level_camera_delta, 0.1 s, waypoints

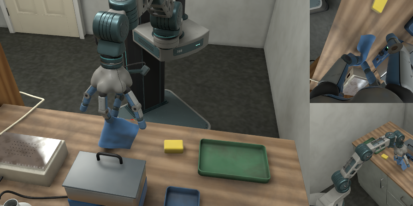R -132 574 636, -8 98 -17, -38 -19 -90, 1, tips 0 -10 158, 97 0 156, 0 10 158, -97 0 156. Camera 1508, -1 64 77, 100 1 0

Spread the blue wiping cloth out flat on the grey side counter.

R500500500500500499499t500522486i500500500m500468478r500500500
